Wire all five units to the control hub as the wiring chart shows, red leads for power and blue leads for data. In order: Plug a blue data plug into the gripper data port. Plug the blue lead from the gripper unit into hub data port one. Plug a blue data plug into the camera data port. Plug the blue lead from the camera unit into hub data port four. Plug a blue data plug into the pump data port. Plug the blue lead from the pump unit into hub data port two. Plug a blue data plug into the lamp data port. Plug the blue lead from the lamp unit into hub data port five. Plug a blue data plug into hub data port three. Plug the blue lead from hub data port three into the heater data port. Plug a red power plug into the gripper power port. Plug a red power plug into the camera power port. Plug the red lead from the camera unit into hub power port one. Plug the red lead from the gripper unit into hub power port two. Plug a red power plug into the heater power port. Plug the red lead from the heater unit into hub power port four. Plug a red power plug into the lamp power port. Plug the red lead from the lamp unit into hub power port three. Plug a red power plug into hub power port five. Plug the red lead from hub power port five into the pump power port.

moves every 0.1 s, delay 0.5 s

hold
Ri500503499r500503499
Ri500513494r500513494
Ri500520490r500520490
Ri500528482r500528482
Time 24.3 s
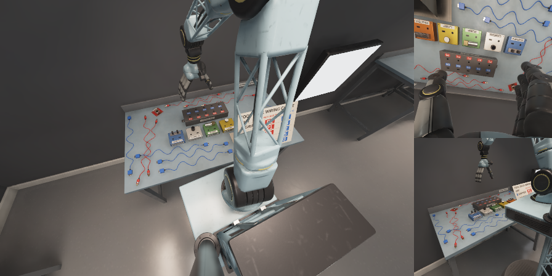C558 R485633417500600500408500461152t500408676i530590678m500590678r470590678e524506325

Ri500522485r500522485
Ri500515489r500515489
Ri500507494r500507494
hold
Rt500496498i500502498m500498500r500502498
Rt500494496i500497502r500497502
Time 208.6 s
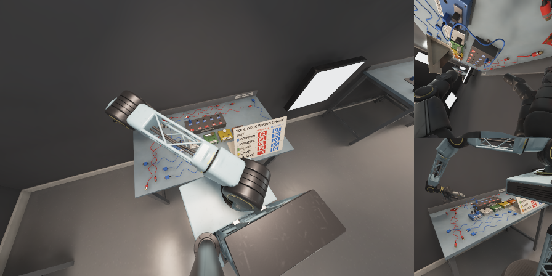C558 R415708419576558528446535576099t500433676i530625657m500555678r470621660e428594341

R514494489487492497500t500510497m500496495
R515496488487491497500t500510492m500496499
R516497488487491498500t500511487m500497499
R518499489487491498500t500511484
R519501488487491498500t500510489
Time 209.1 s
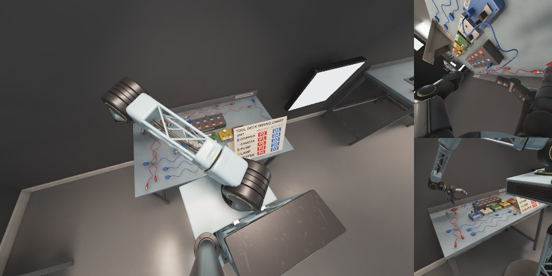C558 R421705413575561526437552557070t500444676i530625657m500537665r470621660e433582342

R519501488487490499500t500506498i500499501m500497499
R520501487487490499500t500502504i500495504m500490496r500501499
R521501488488490498500t500496502i500499500m500500501r500504497
R521502488488490498500t500499497i500501499m500502501
R520502488487490499500t500502496m500505502
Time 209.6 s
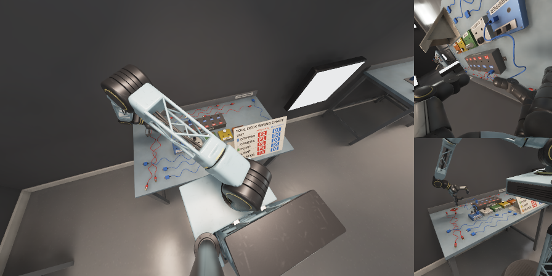C558 R429703406573564524432567528044t500462662i530625657m500530660r470621660e438572343

R521502488487490499500
R521502488487490499500
R520502488488490498500t500502500
R520503488488490498500
R521503488487490499500
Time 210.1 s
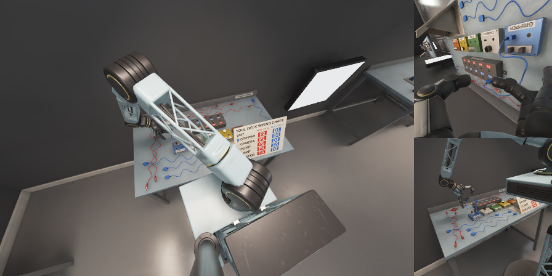C558 R440704399570568523431572498040t500464659i530624657m500528660r470623658e445563346

R522503488487490499500
R521504488488489499500
R519505489488489499500
R519507490488489498500
R519510492488489499500
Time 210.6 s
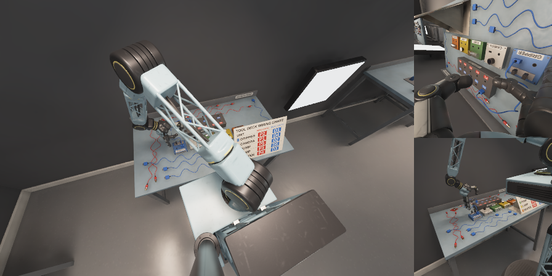C558 R450706393568570520436571471038t500468658i530625657m500529660r470625657e451557349

R519512493488489499500
R518513493489489500500
R517515493489488500500
R516516493489488500500
R517516494489488500500
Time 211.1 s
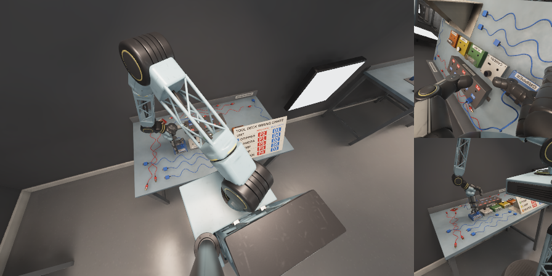C558 R462709387566573518448561441038t500468658i530625657m500529660r470625657e458553352

R517516495489488500500
R516516495489488500500e507507517
R516516494489488500500
R516516494489488500500
R517516494489488500500
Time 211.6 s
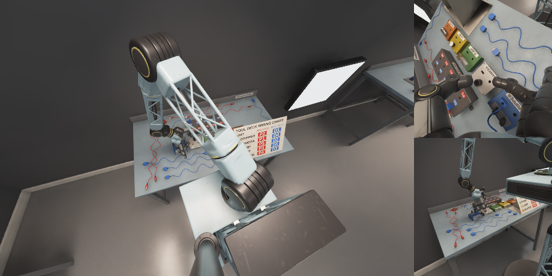C558 R471717383563576516464547419038t500468658i530625657m500529660r470625657e462554358

R517516494489488500500
R517516494489488500500
R516516494489488500500
R516515494489489500500
R515514494490489500500
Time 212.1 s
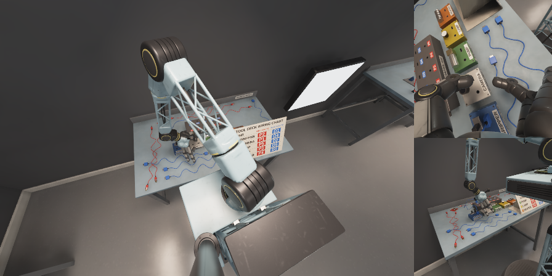C558 R479727380560579514484529406038t500468658i530625657m500529660r470625657e466560366

R514513495492490500500
R511510496493493500500
R507506497495495500500
hold
hold
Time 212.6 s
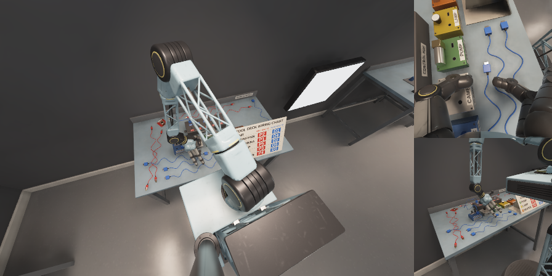C558 R488736377558581510506509401038t500468658i530625657m500529660r470625657e470565372

hold
hold
hold
Rt500499502m500502502
Rt500488511m500514511
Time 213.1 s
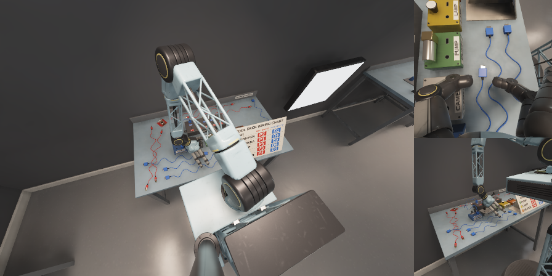C558 R492740375557582509516500401038t500468658i530625657m500529660r470625657e471569376

Rt500467520m500536519
Rt500448517m500552516
Rt500455509m500546507
hold
Rt500485497m500511498
hold
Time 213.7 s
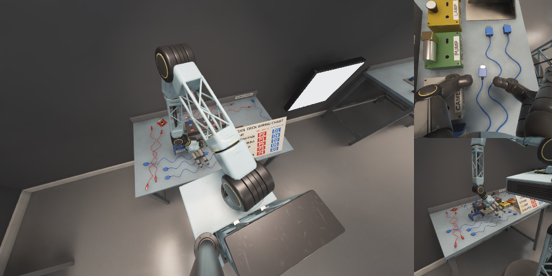C558 R492740375557582509516500401044t500466661i530625657m500532663r470625657e472569376

hold
R500501500t500501499m500497500
R501502500500500499500t500505499m500493500
R501503500t500508499m500490500
R501504500500500499500t500510500m500490500
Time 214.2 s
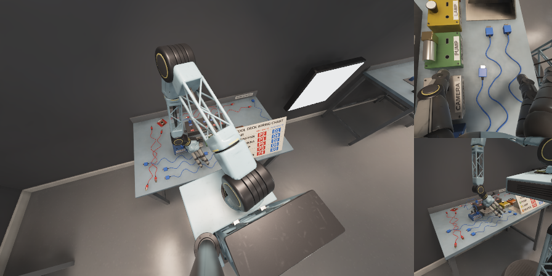C558 R492740375557582509516500401152t500412677i530625657m500589678r470625657e471569376

R502504500500500498500t500510500m500490500
R502505500t500509500m500490500
R501505501501500499500t500507500m500489500
R501504501501500499500t500506500m500489500
R501504500500500498500t500506500m500489500
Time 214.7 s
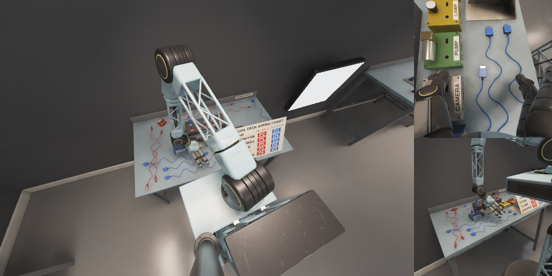C558 R492740375557582509516500401149t500412676i530625657m500585678r470625657e471570376

R501505500500500498500t500507500m500489500
R501505500500500498500t500508499m500489499
R501504500t500508500m500489500
R501504499500500499500t500509499m500489500
R502505500500500498500t500509499m500488500
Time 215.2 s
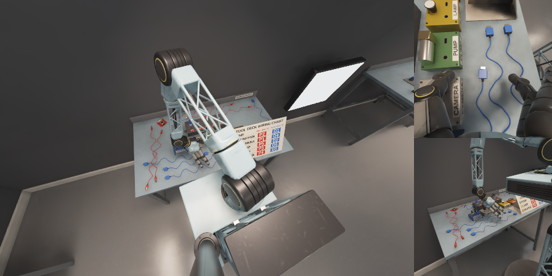C558 R493743375559580509516500401120t500425676i530625657m500569678r470625657e469573376

R502505500501500498500t500509500m500488500
R501505500t500510500m500488500
R501505499500500499500t500511500m500488500
R502506499499500498500t500512500m500488500
R502506498t500513500m500495500
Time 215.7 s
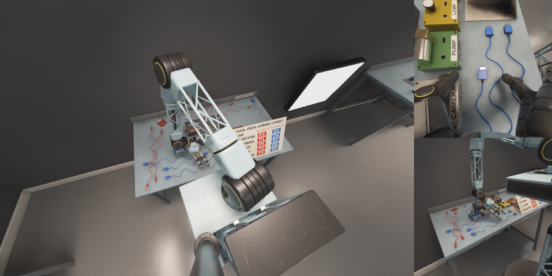C558 R493745375562578509515499401092t500436676i530625657m500551678r470625657e467577377

R502506498t500513501m500495500
Rt500513501
Rt500513501
Rt500513500
R503506496
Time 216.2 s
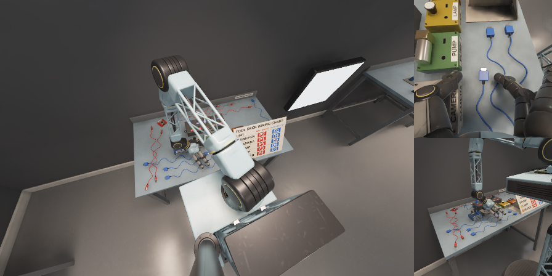C558 R494747376564576511515502401067t500442675i530625657m500533678r470625657e464580376

hold
Rt500512500
Rt500510500
Rt500511500
Rt500512500
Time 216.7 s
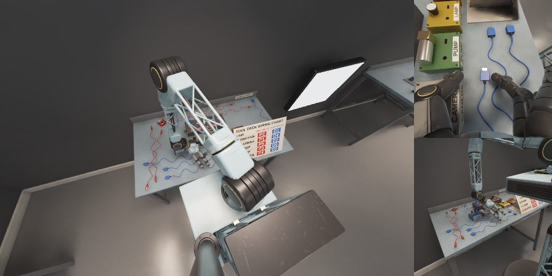C558 R494747377564576513516503401060t500445676i530625657m500528678r470625657e463580376

R500499500t500504499i500498502m500491498r500498501
Rt500501500i500500501m500499500r500500499
Rt500501500m500501500r500501499
Rt500503500m500499500r500501499
Rt500510498i500497503m500486496r500498502
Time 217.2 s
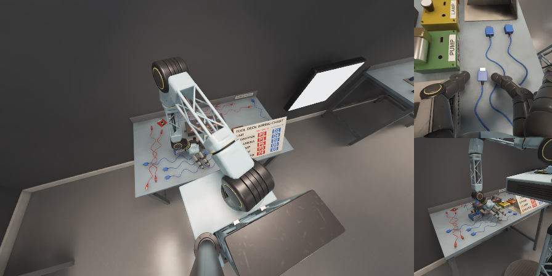C558 R494748375565576510515500401046t500459676i530625657m500528678r470625657e464581377

R501501499t500502500i500501499m500502500r500500501
R501504499t500501501
R501507498500499500500t500498501
R502510498500498501500
R502510498500497501500
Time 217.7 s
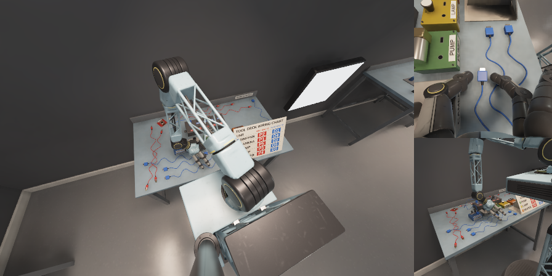C558 R494748375565576510515500401036t500467675i530624658m500526678r470625656e465581377

R502508498
R501505499500499501500
hold
hold
hold
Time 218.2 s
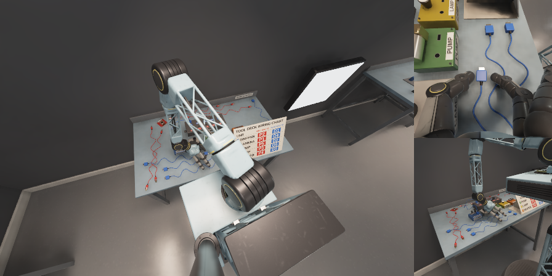C558 R495751375564576511517500401034t500470676i530625657m500527678r470625657e463583377

hold
hold
R500501500
hold
hold
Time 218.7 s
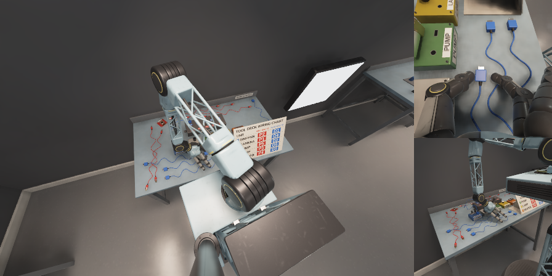C558 R495753374563577512519500402035t500470676i530625657m500528678r470625657e462585377

hold
hold
R500501500
R500502500
R500500500
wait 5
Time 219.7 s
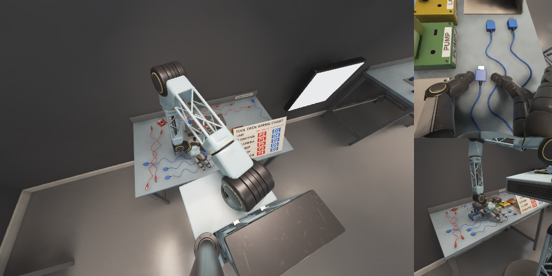C558 R495754374563577512519500402035t500470676i530625657m500528678r470625657e462586377

hold
hold
Rt500500501
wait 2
Rt500503500m500498500
Rt500506500m500494501
Rm500491501
Rt500506499m500496500
Rt500506500m500495500
Rt500503499i500499501m500496498
Rt500505498i500496503m500491497r500496503
Rt500507497i500493506m500486495r500493506
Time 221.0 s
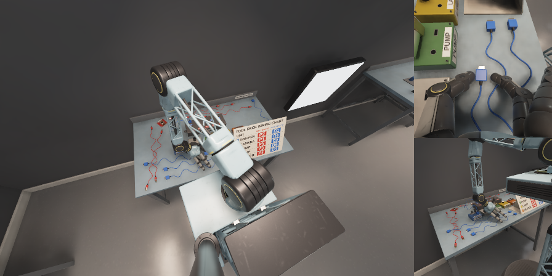C558 R495753374563577512519500402031t500472676i530625657m500526678r470625657e462585377

Ri500493506m500488496r500493506
Rt500505498i500492506m500492497r500492506
Rt500506498i500492506m500491497r500492506
Rt500507498i500492506m500490497r500492506
Rt500508498i500492505m500488496r500492506
